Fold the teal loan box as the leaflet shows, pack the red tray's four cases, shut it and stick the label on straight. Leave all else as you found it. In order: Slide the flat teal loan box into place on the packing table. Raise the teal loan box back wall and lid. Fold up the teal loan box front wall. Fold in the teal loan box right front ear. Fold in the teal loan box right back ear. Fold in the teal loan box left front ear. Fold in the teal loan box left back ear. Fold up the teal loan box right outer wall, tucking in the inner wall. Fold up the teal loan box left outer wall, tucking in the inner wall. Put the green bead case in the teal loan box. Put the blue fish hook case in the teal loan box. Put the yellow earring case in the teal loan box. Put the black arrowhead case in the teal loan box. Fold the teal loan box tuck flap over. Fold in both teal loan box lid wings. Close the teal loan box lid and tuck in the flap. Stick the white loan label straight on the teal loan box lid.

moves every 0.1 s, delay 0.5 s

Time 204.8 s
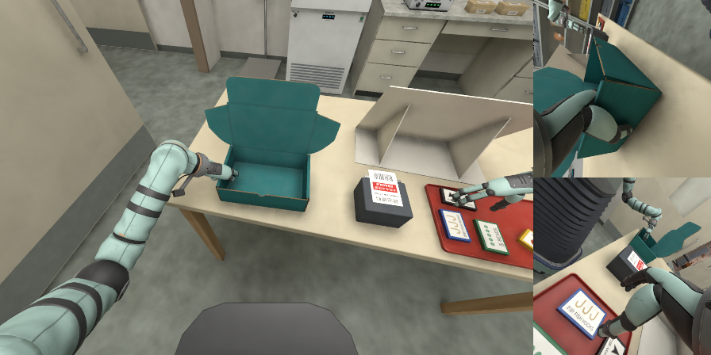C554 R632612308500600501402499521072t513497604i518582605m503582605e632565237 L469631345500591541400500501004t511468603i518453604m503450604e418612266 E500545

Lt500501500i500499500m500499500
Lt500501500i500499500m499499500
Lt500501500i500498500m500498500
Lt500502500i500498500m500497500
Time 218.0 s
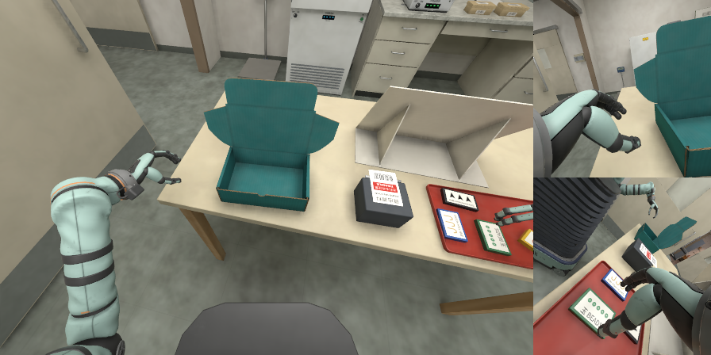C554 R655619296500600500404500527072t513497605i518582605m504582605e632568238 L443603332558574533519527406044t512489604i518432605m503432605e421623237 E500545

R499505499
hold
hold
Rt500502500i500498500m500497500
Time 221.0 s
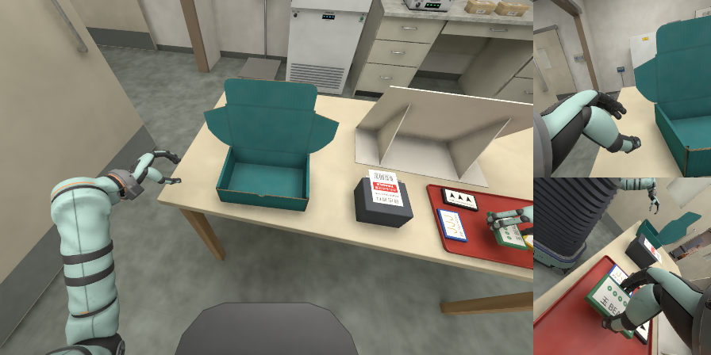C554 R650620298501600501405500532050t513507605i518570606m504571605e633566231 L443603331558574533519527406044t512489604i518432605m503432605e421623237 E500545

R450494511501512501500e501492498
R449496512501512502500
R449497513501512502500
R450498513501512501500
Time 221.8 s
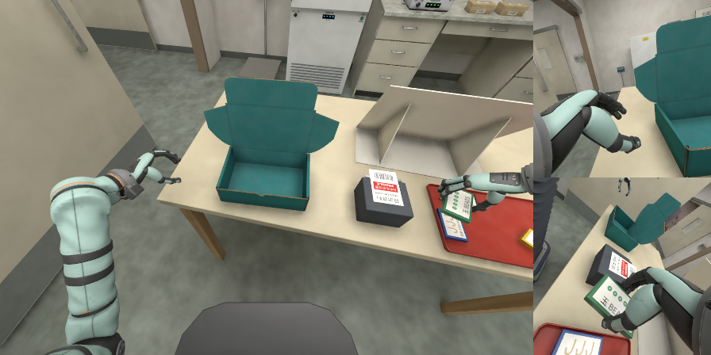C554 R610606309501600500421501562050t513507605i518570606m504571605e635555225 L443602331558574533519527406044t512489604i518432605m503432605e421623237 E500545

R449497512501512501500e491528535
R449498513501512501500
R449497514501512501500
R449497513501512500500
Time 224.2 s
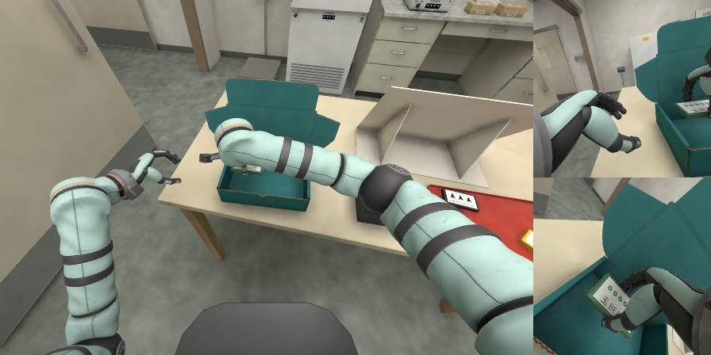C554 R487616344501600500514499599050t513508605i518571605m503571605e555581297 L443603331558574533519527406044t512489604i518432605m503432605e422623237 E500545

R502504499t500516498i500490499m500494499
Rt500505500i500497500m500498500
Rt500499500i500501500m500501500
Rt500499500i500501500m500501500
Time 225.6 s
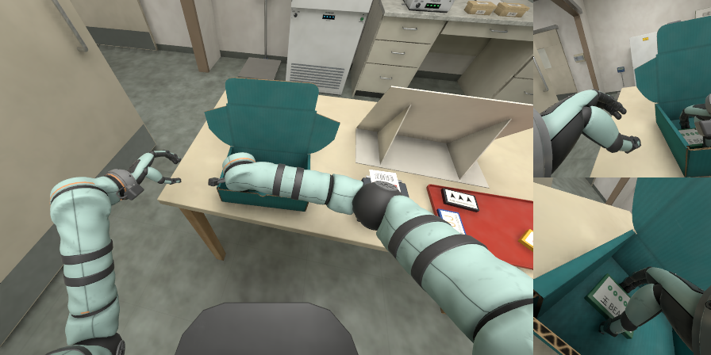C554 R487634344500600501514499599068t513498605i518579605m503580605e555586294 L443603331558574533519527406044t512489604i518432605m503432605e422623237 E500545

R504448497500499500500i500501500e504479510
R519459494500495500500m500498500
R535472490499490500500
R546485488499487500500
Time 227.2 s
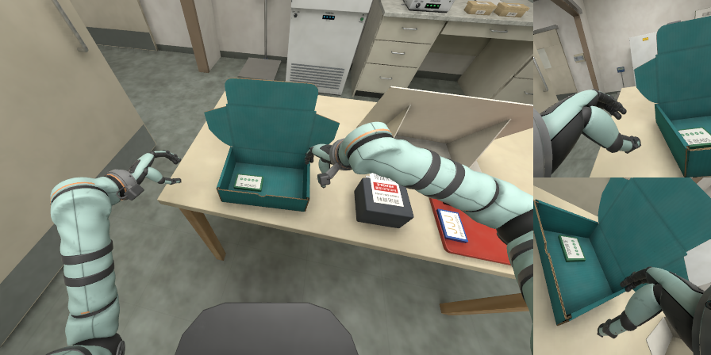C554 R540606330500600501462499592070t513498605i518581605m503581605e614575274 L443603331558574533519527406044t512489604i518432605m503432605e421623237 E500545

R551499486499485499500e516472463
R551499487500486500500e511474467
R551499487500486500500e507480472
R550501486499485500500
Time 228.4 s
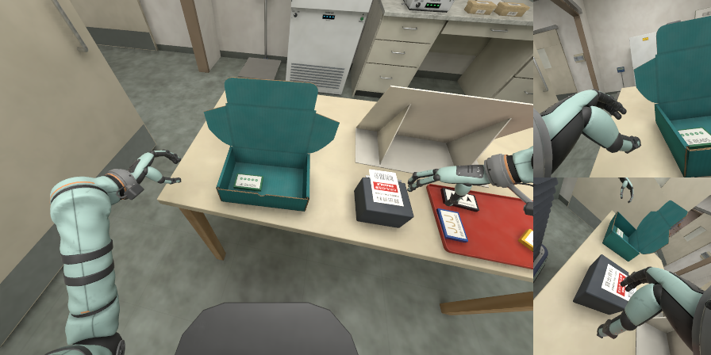C554 R607608312500600501412499548072t513497605i518582605m503582605e635553231 L443603331558574533519527406044t512489604i518432605m503432605e421623237 E500545

R508500496499497499500
hold
hold
R506515497
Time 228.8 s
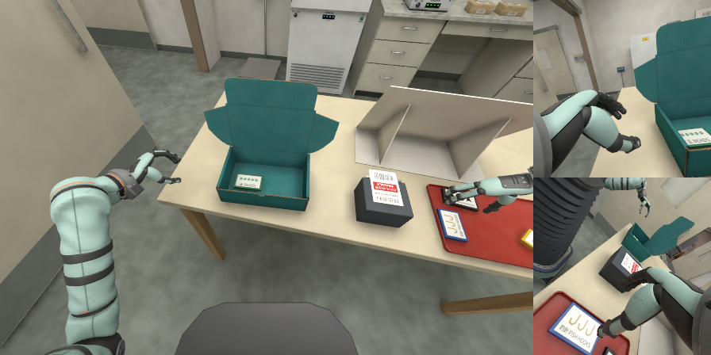C554 R629611306499600501404499528072t513497605i518582605m503582605e635557232 L443603331558574533519527406044t512489604i518432605m503432605e421623237 E500545

R514532495
R516538495
R514535495500499499500
R508524497
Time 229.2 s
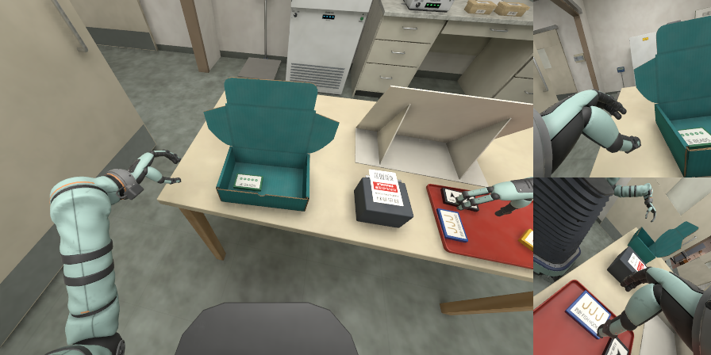C554 R631611305500600501403500525072t513497605i518582605m503582605e635557233 L443603331558574533519527406044t512489604i518432605m503432605e421623237 E500545

R502513499
R499506499
R499502499
R505500497
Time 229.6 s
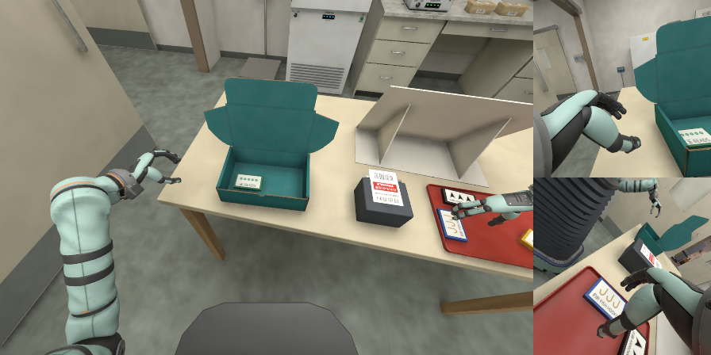C554 R638627303500600500403500524072t513497605i518582605m503582605e632568236 L443602331558574533519527406044t512489604i518432605m503432605e421623237 E500545

R511500496
R514500496m500498501
R514499496m500497501
R509495497m500496501
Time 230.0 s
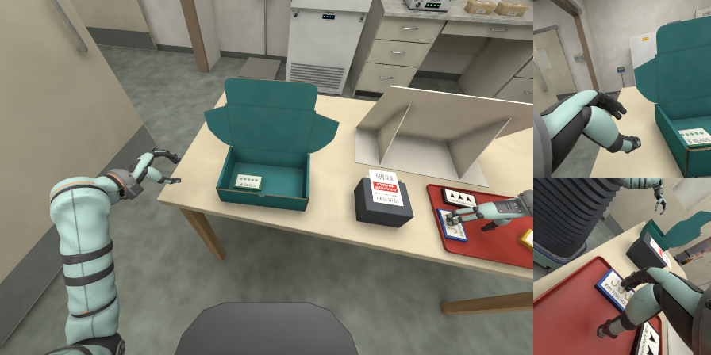C554 R639631303500600501403500524072t513497605i518582605m503582605e632571237 L443603331558574533519527406044t512489604i518432605m503432605e421623237 E500545

R501491498
R491484501
R483478503m500501500
R480476503
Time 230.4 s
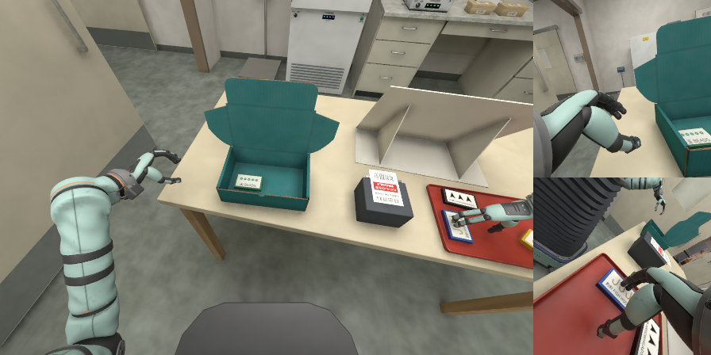C554 R644631302500600501403500524073t513497605i518582605m503584605e631571239 L443603331558574533519527406044t512489604i518432605m503432605e421623237 E500545

R481478503
R488487502
R495495500
hold
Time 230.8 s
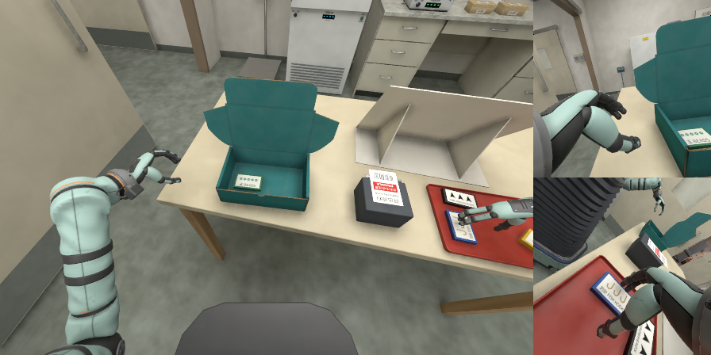C554 R642625302501600500403501524071t513497605i518582605m503581606e632567236 L443602331558574533519527406044t512489604i518432605m503432605e421623237 E500545

hold
R500516499500501500500
R500533500500502500500
R499529500
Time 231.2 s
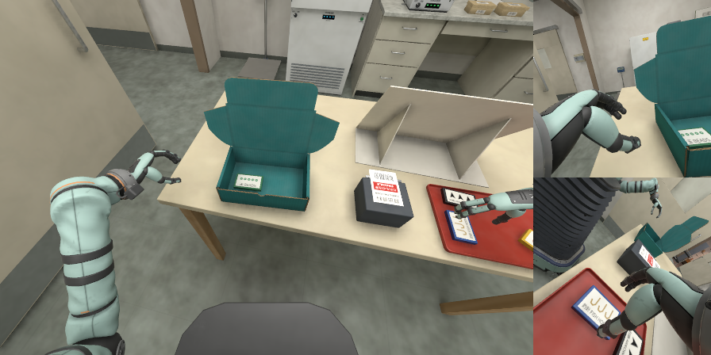C554 R637620304501600500403501524072t513497605i518582605m503582606e634564234 L443603331558574533519527406044t512489604i518432605m503432605e421623237 E500545

R499517500
R499509499
R499505498
R499502499
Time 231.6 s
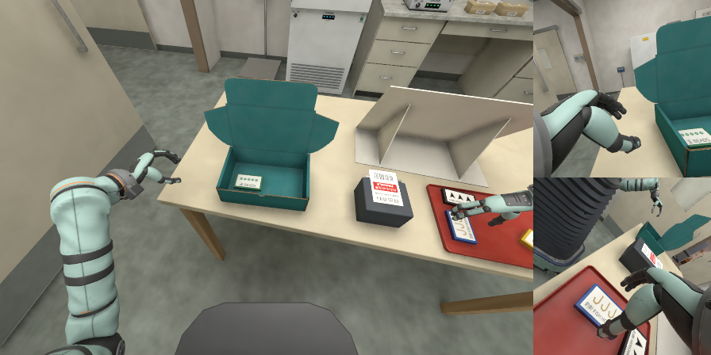C554 R637628304500600500403500526072t513497605i518582605m503582606e632569236 L443603331558574533519527406044t512489604i518432605m503432605e421623237 E500545

hold
hold
Rt500503500i500497500m500497500
Rt500508500i500491500m500492500
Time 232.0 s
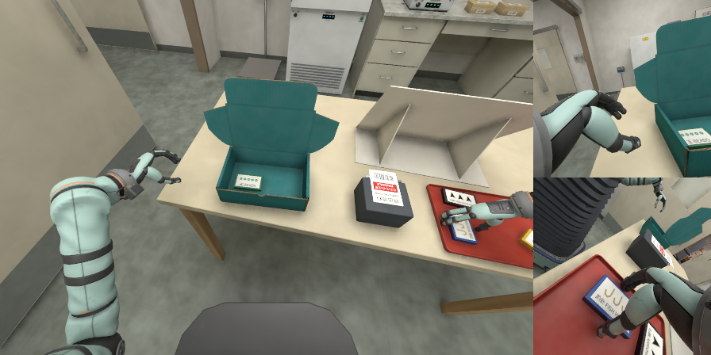C554 R637634304500600500403500526072t513497605i518582605m503582606e631573237 L443603331558574533519527406044t512489604i518432605m503432605e421623237 E500545

Rt500512500i500487500m500488500
Rt500511500i500488500m500488500
Rt500504500i500495500m500490500
Rt500499500i500501500m500498500
Rt500508500i500495500
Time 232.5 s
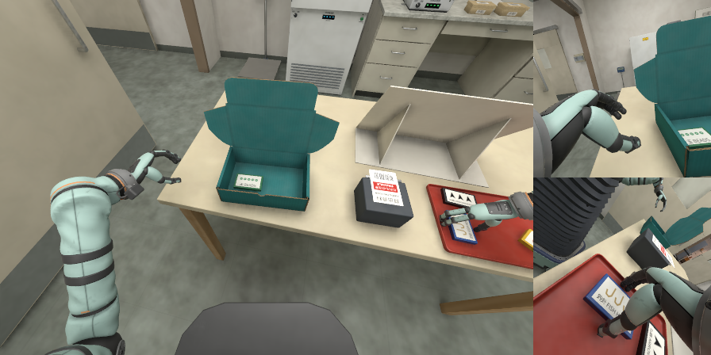C554 R637634304500600500403500526066t513500605i518578605m504580605e631573237 L443603331558574533519527406044t512489604i518432605m503432605e421623237 E500545

Rt500517499i500490500m500497500
Rt501523497i499486498m500494499
hold
Ri499485498m500492499
R499494499
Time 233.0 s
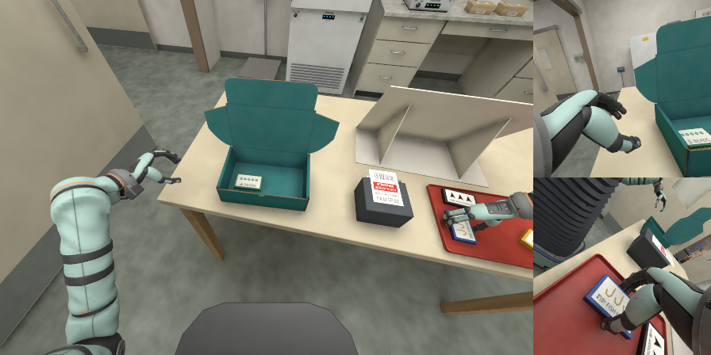C554 R637634304500600500403500526051t513506605i518571605m504571605e631573237 L443603331558574533519527406044t512489604i518432605m503432605e421623237 E500545

R499487499e503490499
R499476499e505483497
R499469498
R499478498
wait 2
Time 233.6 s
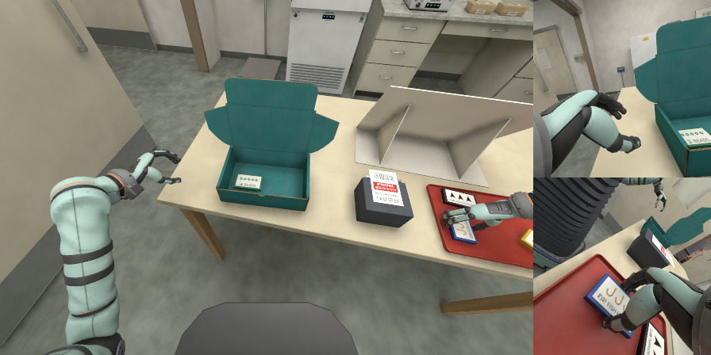C554 R637633304500600500403500526050t513507604i517570605m503571605e631571236 L443603331558574533519527406044t512489604i518432605m503432605e421623237 E500545

hold
R484483503500505500500
R468467507500509500500
R461464507500510500500
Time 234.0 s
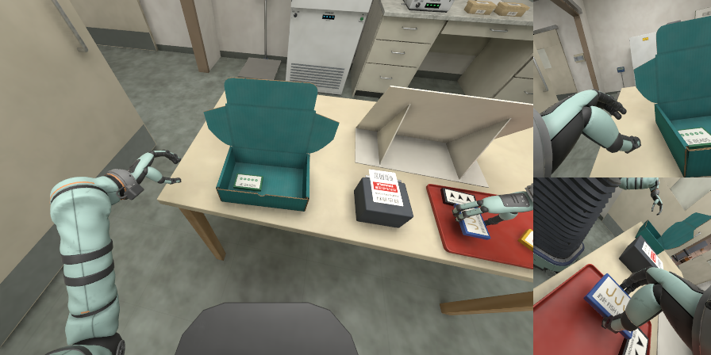C554 R637624304501600500403501526050t513507604i517570605m503571605e633566235 L443603331558574533519527406044t512489604i518432605m503432605e421623237 E500545

R459467508501511501500
R456475510501512501500
R453483511500512501500
R451490512500513501500
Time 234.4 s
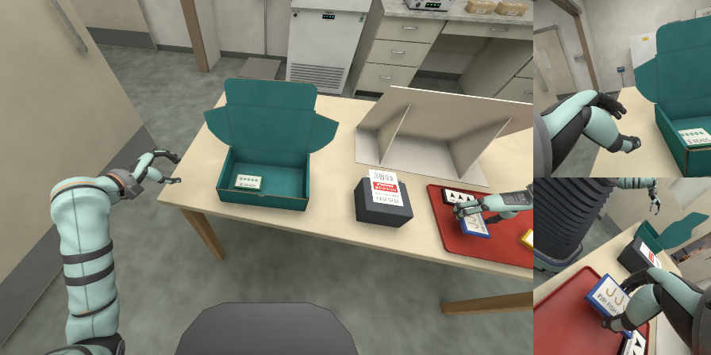C554 R632619305501600500405501531050t513507604i517570605m503571605e634561232 L443603331558574533519527406044t512489604i518432605m503432605e421623237 E500545

R449495512501514501500
R449497511501514501500
R449497511501514501500
R449497512501513501500
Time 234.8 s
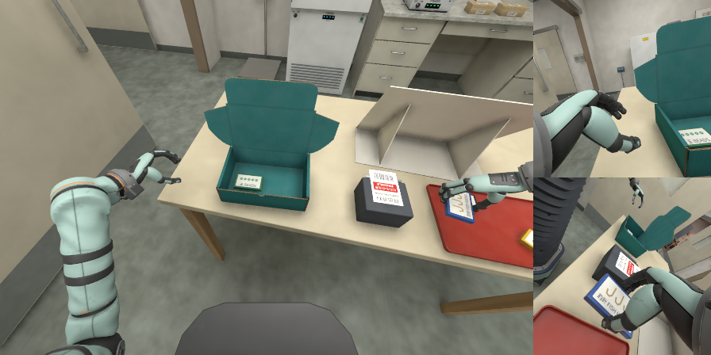C554 R614608310501600500412501547050t513507604i517570605m503571605e635552230 L443603332558574533519527406044t512489604i518432605m503432605e421623237 E500545

R449498512501513501500
R449498512501514501500
R448497512501514500500
R448497512501514500500
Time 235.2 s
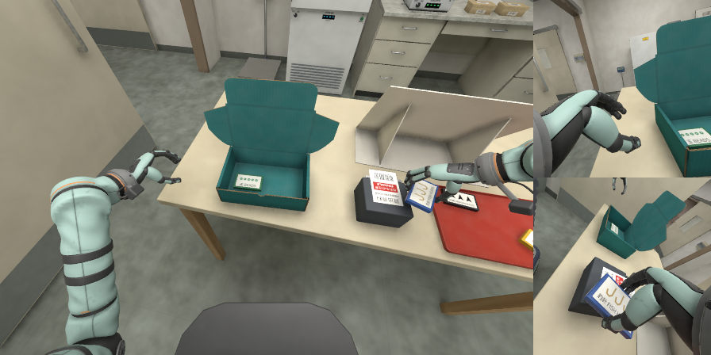C554 R592606316501600500424501564050t513507604i517570605m503571605e635550236 L443603331558574533519527406044t512489604i518432605m503432605e421623237 E500545

R448496512501514500500
R448496512501514500500
R449497512502514501500e464527544
R449497511501513501500
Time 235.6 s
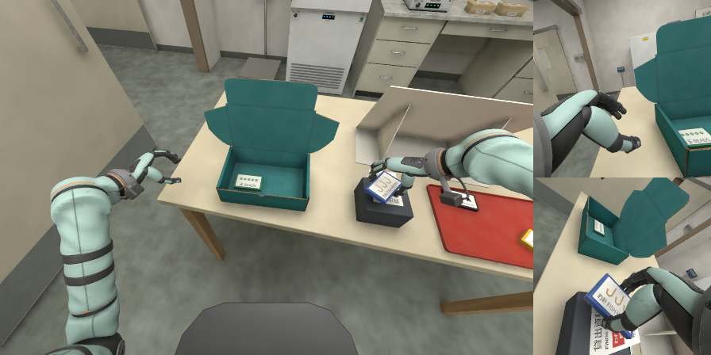C554 R570606322501600499439501579050t513507604i517570605m503571605e631559250 L443603331558574533519527406044t512489604i518432605m503432605e421623237 E500545

R450497511501513500500
R450498512501514500500
R450498512501514500500
R450497511501513500500
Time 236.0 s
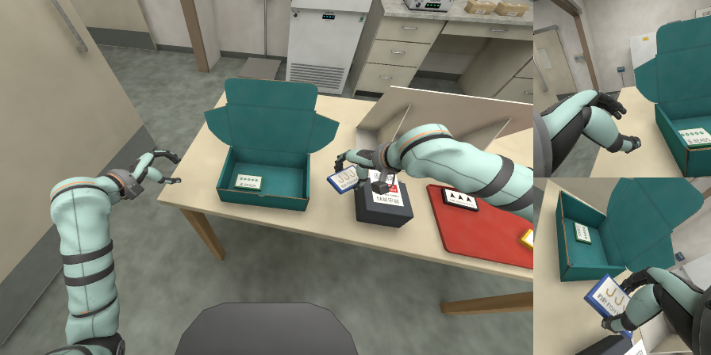C554 R548606328501600500457501590050t513507604i517570605m503571605e619571270 L443603331558574533519527406044t512489604i518432605m503432605e421623237 E500545

R450497511500513500500t500521497i500485498
R450498511500514500500
R451499511501514500500
R452503511501513500500
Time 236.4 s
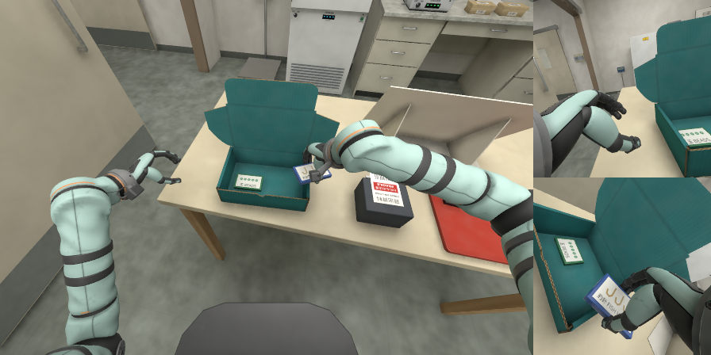C554 R526606334500600500477500597050t513507604i517570605m503571605e598576288 L443603331558574533519527406044t512489604i518432605m503432605e421623237 E500545

R457509509501512501500
R471523506501508501500
R486537503501504500500
R497544501
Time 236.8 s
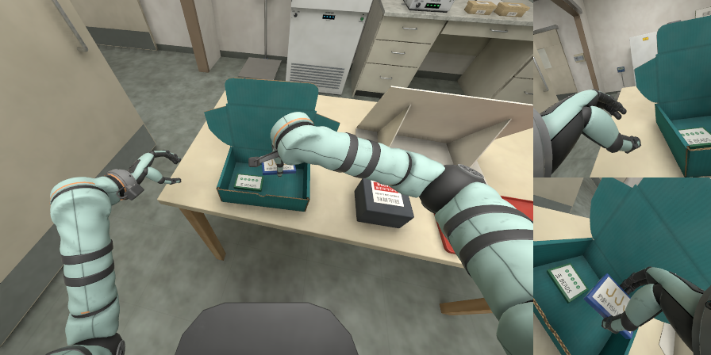C554 R504606339501600500498500600050t512507604i517570605m503571605e572575299 L443603331558574533519527406044t512489604i518432605m503432605e422623237 E500545

R501544499
R502532499
R502518499
R501508498
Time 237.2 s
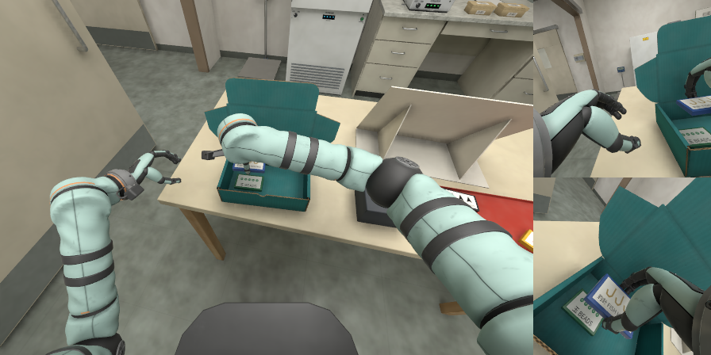C554 R488613344501600500514500599050t512507604i518570605m503571605e556578299 L443603331558574533519527406044t512489604i518432605m503432605e422623237 E500545

R501504499t502516498i500489499m500495499
R502501499t501506500i500496500m500498500
Rt500499500i500501500m500501500
Ri500501500m500502500
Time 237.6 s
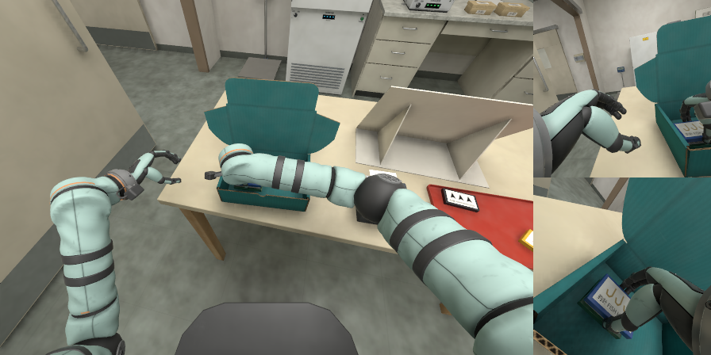C554 R487630344501600501514499599050t512507604i518570605m503571605e554583296 L443603331558574533519527406044t512489604i518432605m503432605e422623237 E500545

Rt500499500i500502500m500502500
Rt500498500i500502500m500502500
Rt500495500i500506500m500505500
Rt500494500i500507500m500507500
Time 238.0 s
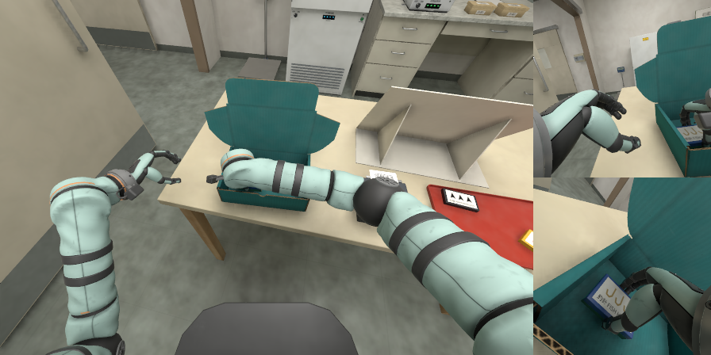C554 R487631344501600501514499599052t512506604i518570605m503571605e555584295 L443603331558574533519527406044t512489604i518432605m503432605e422623237 E500545

Rm500505500
hold
Rt501500500
hold
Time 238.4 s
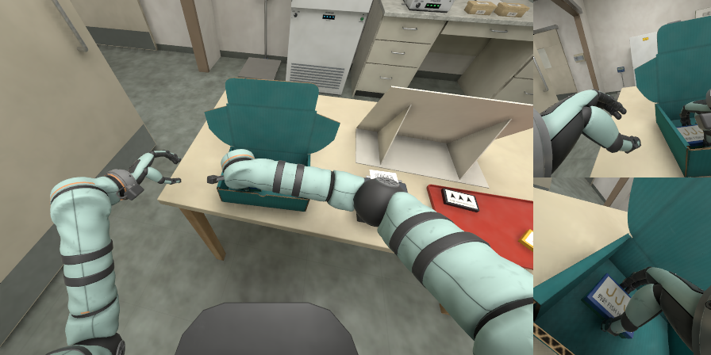C554 R487632344501600501514499599058t512503604i518574605m503574605e555584295 L443603331558574533519527406044t512489604i518432605m503432605e422623237 E500545

hold
hold
hold
R502498499
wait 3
R501475499i500501500m500501500e502490506
R502452499t500499500e504481510
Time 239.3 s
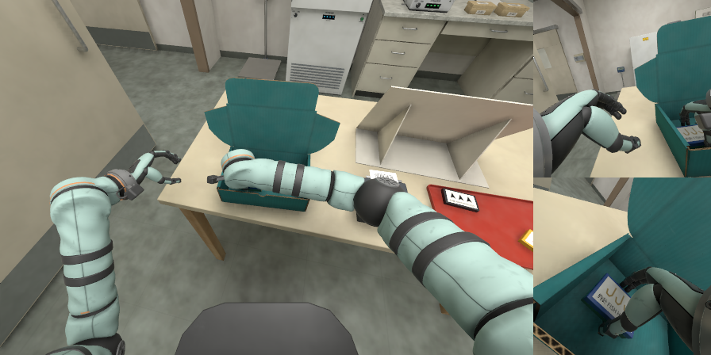C554 R487632344501600501514499599067t513499604i518579605m503579605e555584295 L443603331558574533519527406044t512489604i518432605m503432605e422623237 E500545

R505446498m500501500e504480509
R510450496500501500500e507482508
R526465492500504500500
R543482488499506500500
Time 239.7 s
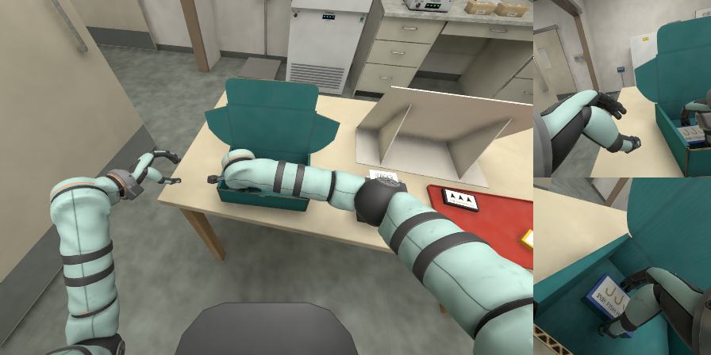C554 R488627344501600501514499599068t513499604i518580605m503579605e556582296 L443603331558574533519527406044t512489604i518432605m503432605e422623237 E500545

R551492486499506500500
R553496485500506500500
R553498485500507499500
R553498485499507499500
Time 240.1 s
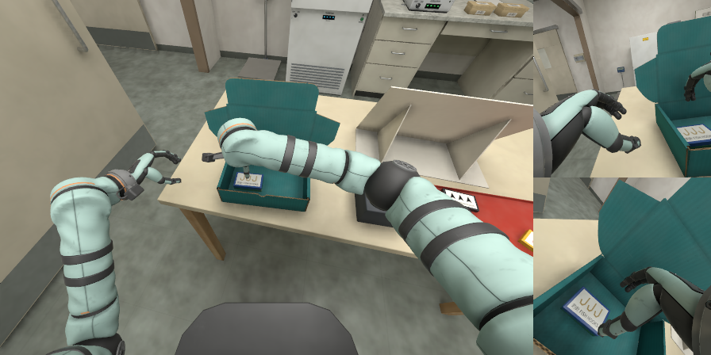C554 R494608342500600501517499599069t513498604i518580605m503580605e562576299 L443603331559574533519527406044t512489604i518432605m503432605e422623237 E500545

R552498485499507499500
R552498485499507499500i500501500m500501500
R553498485499507499500
R553499485499507499500
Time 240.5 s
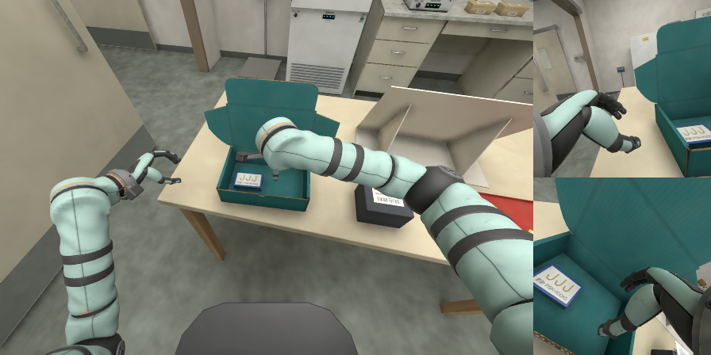C554 R515606336500600501526499597069t513498604i518580605m503580605e581577295 L443603331559574533519527406044t512489604i518432605m503432605e421623237 E500545

R553498485500507500500
R552498485500507500500e539492465
R552498485499507499500e536490462
R552498487499506499500t500499500
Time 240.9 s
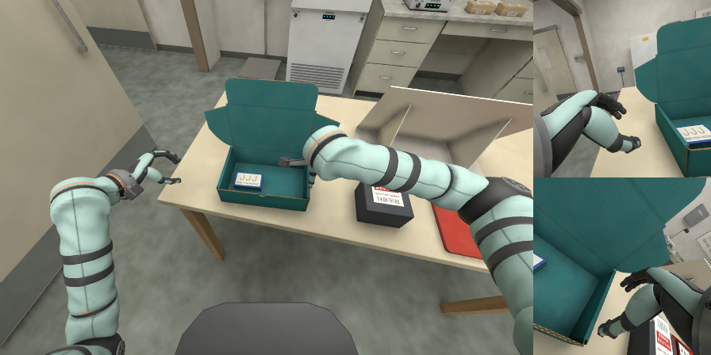C554 R538606329500600501535499594070t513498604i518581605m503581605e601574286 L443603331559574533519527406044t512489604i518432605m503432605e421623237 E500545

R553498490500506499500
R552499492500507499500
R553498491500507500500
R553498487500507500500
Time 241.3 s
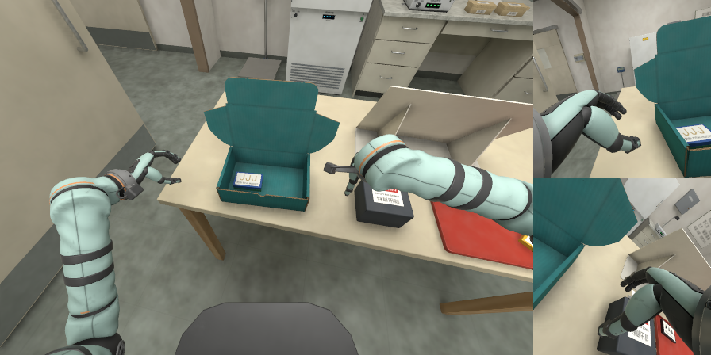C554 R561606323500600501545500589070t513498604i518581605m503581605e619570270 L443603331558574533519527406044t512489604i518432605m503432605e421623237 E500545

R552498483500507499500
R551497480500507499500
R549497479500507500500
R547498481500506500500
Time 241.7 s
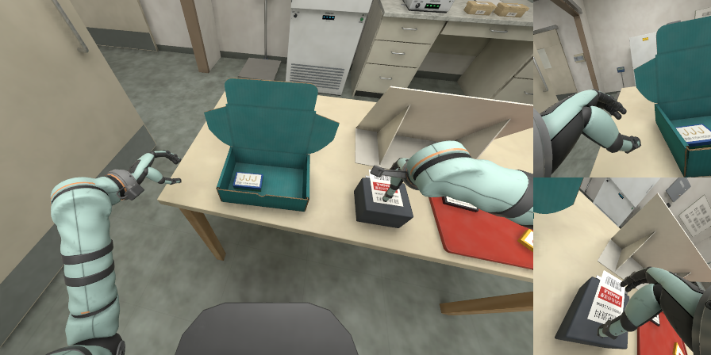C554 R585606319500600501553500585071t513497604i518581605m503581605e631559251 L443603331558574533519527406044t512489604i518432605m503432605e421623237 E500545

R547498483500506500500
R549498484500507500500
R551499485500507500500
R551501485500506500500
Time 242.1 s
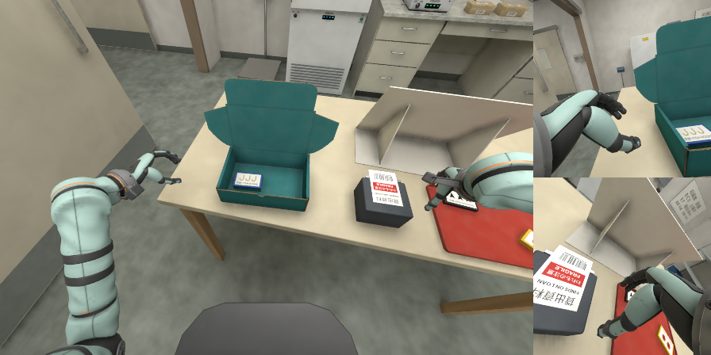C554 R608606311500600501562499578071t513497604i518581605m503581605e632532235 L443603332558574533519527406044t512489604i518432605m503432605e421623237 E500545

R551503485500506500500
R551504485500507499500
R550504485500507499500
R549504485500507499500
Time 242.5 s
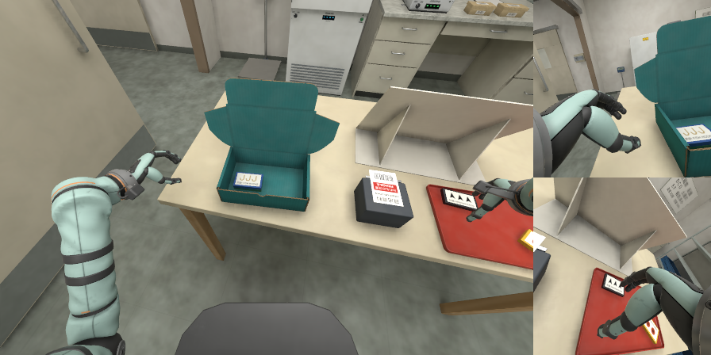C554 R630606303500600501569500572071t513497604i518581605m503581605e624510234 L443603332558574533519527406044t512489604i518432605m503432605e422623237 E500545

R549503485500507499500
R550503485500507500500
R550504486500506500500
R546503487500506499500
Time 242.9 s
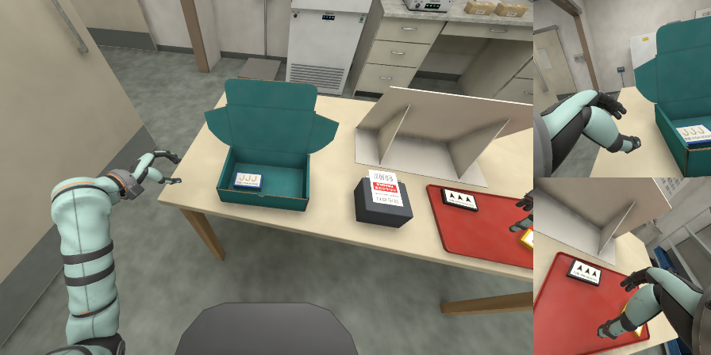C554 R653608297500600501576500565071t513497604i518581605m503581605e623510233 L443603332558574533519527406044t512489604i518432605m503432605e421623237 E500545

R528501492
R509498497
R500497499
hold
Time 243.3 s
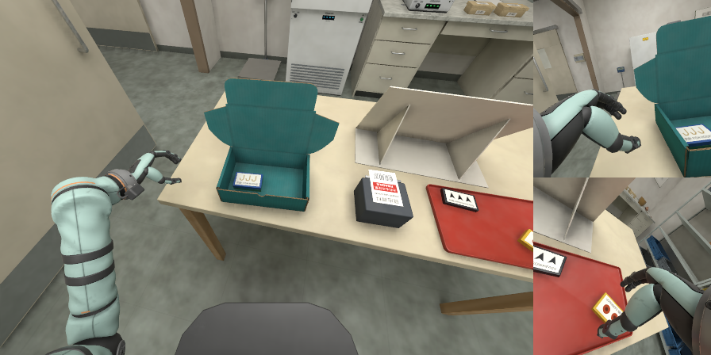C554 R676611290499600500582500557071t513497604i518581605m503581605e625514235 L443603332558574533519527406044t512489604i518432605m503432605e421623237 E500545

hold
hold
R498499499
hold
